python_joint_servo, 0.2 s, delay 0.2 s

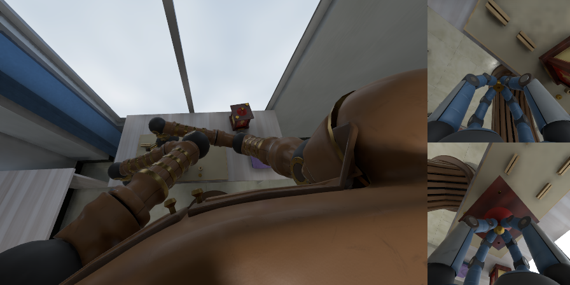R joints 14 30 -73 95 30 -103 93, 526 98 994, 0 0 -100, 87 -49 -1, 18, tips 0 -18 178, 19 0 179, -1 20 178, -19 0 178. L joints -53 60 133 115 -42 -71 74, 412 335 905, 0 0 -100, 91 -41 0, 20, tips 0 18 179, 19 -1 178, 0 -22 179, -21 0 178. Torso joints 624. Camera 95 -21 1847, 41 -15 -90, -35 -94 0
right.servo_j([0.247, 0.532, -1.270, 1.655, 0.522, -1.791, 1.619])
right.gripper.move(0.018)
right.move_thumb(0.000, -0.018, 0.178)
right.move_index(0.019, 0.000, 0.179)
right.move_middle(-0.001, 0.020, 0.178)
right.move_ring(-0.019, 0.000, 0.178)
left.servo_j([-0.923, 1.044, 2.319, 2.003, -0.727, -1.245, 1.283])
left.gripper.move(0.020)
left.move_thumb(0.000, 0.018, 0.179)
left.move_index(0.019, -0.001, 0.178)
left.move_middle(0.000, -0.022, 0.179)
left.move_ring(-0.021, 0.000, 0.178)
torso.move(0.624)

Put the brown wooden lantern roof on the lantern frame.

right.servo_j([0.254, 0.529, -1.273, 1.659, 0.519, -1.792, 1.617])
right.gripper.move(0.003)
right.move_thumb(-0.001, -0.006, 0.171)
right.move_index(0.000, 0.001, 0.168)
right.move_middle(0.000, 0.001, 0.167)
right.move_ring(-0.005, 0.001, 0.171)
left.servo_j([-0.923, 1.045, 2.318, 2.005, -0.728, -1.246, 1.283])
left.gripper.move(0.005)
left.move_thumb(0.000, 0.007, 0.173)
left.move_index(0.003, -0.003, 0.169)
left.move_middle(-0.002, -0.003, 0.169)
left.move_ring(-0.004, -0.001, 0.168)
